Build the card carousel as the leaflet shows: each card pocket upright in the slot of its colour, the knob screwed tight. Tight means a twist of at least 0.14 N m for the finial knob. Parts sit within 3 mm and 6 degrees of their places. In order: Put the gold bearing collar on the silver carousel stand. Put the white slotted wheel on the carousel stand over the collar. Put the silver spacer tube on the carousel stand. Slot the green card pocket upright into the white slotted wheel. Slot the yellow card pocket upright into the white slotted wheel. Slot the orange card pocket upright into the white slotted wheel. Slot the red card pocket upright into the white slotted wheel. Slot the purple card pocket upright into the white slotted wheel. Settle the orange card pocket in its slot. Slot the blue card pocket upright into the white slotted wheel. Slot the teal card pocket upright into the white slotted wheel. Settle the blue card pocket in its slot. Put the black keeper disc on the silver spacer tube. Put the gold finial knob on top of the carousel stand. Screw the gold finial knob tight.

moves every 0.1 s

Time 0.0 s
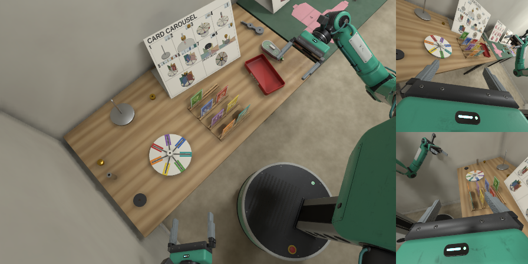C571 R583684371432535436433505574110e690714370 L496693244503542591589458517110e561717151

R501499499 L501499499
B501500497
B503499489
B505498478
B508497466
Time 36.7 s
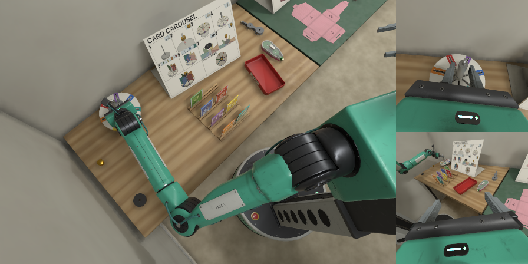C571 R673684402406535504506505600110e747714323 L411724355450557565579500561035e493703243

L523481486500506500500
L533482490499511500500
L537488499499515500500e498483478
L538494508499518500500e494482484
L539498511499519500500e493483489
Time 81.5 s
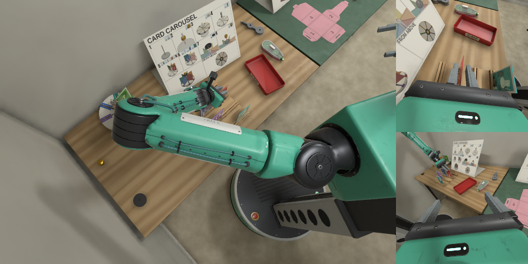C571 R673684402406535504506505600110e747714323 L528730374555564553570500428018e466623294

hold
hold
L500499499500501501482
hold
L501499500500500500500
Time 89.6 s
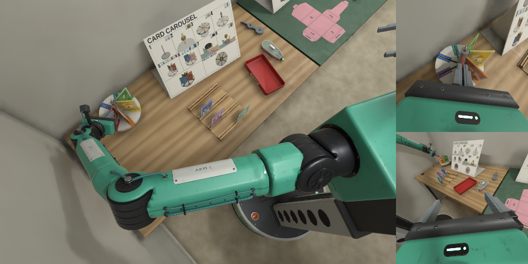C571 R673684401406535504506505600110e747714323 L410722344508564576599500489002e465634254

L503498500501494500500
L504498500501493500500e502493495
L505499500500489500500e502489495
L507499500500485500500
L508499500500483500500
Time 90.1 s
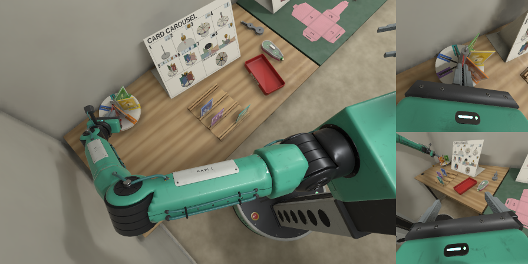C571 R673684401406535504506505600110e747714323 L412722344494564576600500509002e466628251

L508499500500483500500
L507499500500483500500
L507499500500484500500
L506499500500486500500
L505499500500489500500
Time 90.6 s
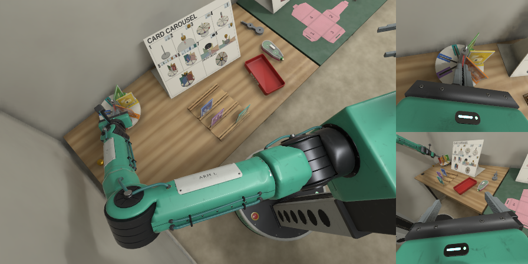C571 R673684401406535504506505600110e747714323 L415722345470564571592500539002e468627245

L505499500500491500500
L505500501500490499500
L506499503500487499500
L507499503500484500500
L507499504500483500500
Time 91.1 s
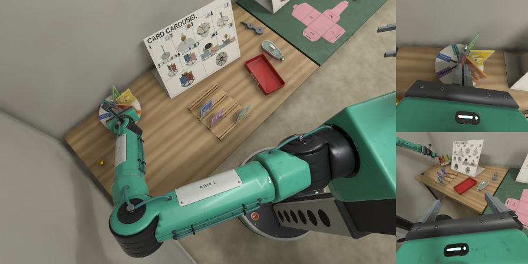C571 R673684401406535504506505600110e747714323 L417722346454565561580500560002e469633241

L506499503500485500500
L504499502501489500500
L503499501501494500500
L502499500500499500500
L501499500500503500500
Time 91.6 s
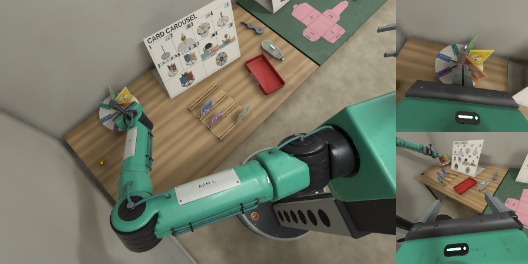C571 R673684401406535504506505600110e747714323 L419722347445564553569500572002e468635243

hold
hold
hold
hold
L501499500500500500514
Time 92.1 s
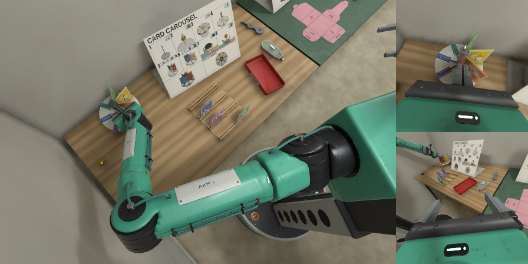C571 R673684401406535504506505600110e747714323 L419722347446564554571500571002e468635243

L501499500500500500507
hold
hold
hold
hold
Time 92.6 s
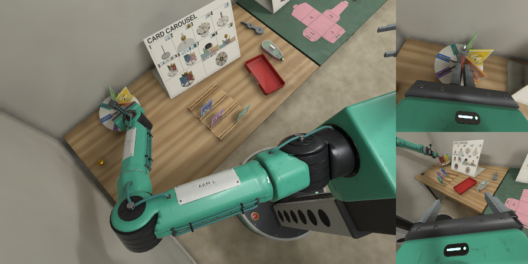C571 R673684401406535504506505600110e747714323 L419722347446564554571500571008e468635243

hold
hold
L501497499500500500509
L502494498500500500514
L503487496
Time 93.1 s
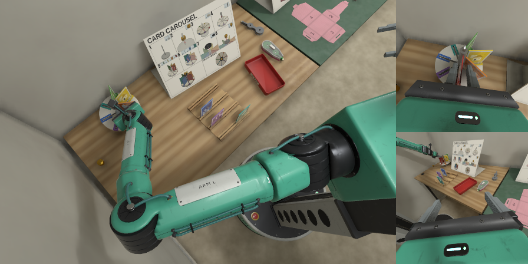C571 R673684401406535504506505600110e747714323 L419721347446564554571500571022e469635242

L505481496500501500500
L511476498500504500500
L519476500500508500500
L530486500500513500500
L540496501501517500506
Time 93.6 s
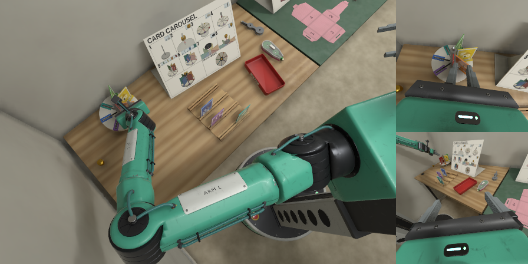C571 R673684401406535504506505600110e747714323 L430711346455564562581500559024e472626237

L544501502501519500500
L544501501500519500500e504494493
L544502501500520500500e504495492
L544501501500520500500
L545502500500519500500
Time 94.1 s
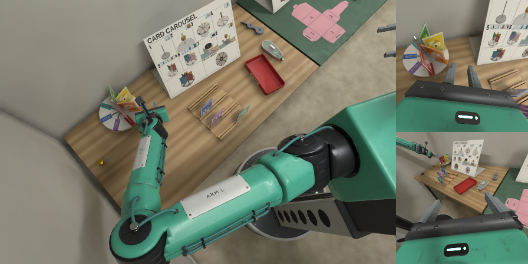C571 R673684401406535504506505600110e747714323 L454712348480564574597500526028e474622233

L545501500500519500500
L544501499500520500500
L544501499500520500504
L544502499500519499500
L545502499500519499500
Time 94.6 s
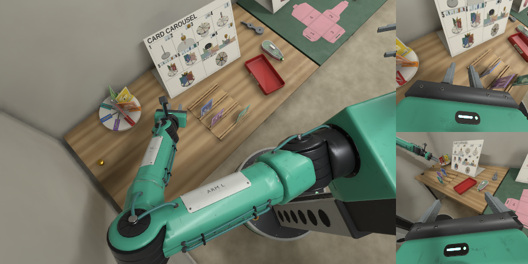C571 R673684401406535504506505600110e747714323 L479714348508565576599500489032e474618235

L545501499501519500500
L545501498501519500500
L544501497500520500500
L544501497500520500500
L544501497500519500500
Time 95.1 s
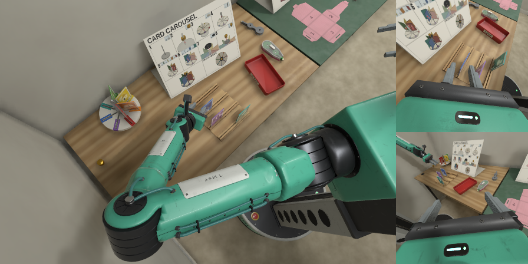C571 R673684401406535504506505600110e747714323 L503715347535564568589501454032e471616243

L543502497500519500500
L542504497500519500500e492502524
L539507497500517499500e492508525
L525513497500511499500
L511517498500505500500
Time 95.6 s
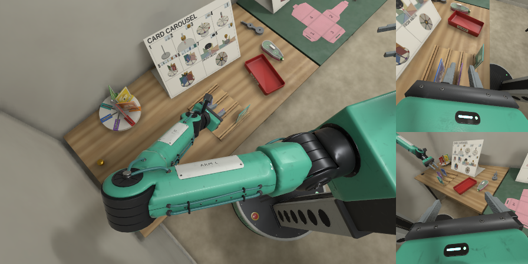C571 R673684402406535504506505600110e747714323 L522720346553564555572500431032e467620254

L503511499
L501503499
hold
hold
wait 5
L500500499
